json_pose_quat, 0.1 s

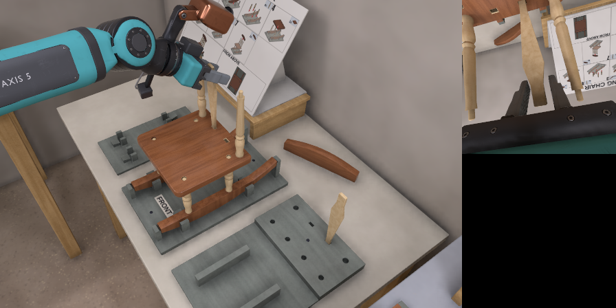R 949 -293 1011, 70 -41 -58, 51 86 0, 34. Base. Camera 337 -621 1514, 61 30 -73, 44 -90 0
{"arm": {"position": [0.949, -0.293, 1.011], "rotation": [0.440, 0.234, 0.859, -0.120], "gripper": 0.034}, "base": [0.000, 0.000, 0.000]}

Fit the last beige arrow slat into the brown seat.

{"arm": {"position": [0.919, -0.280, 1.014], "rotation": [0.440, 0.233, 0.859, -0.121]}}
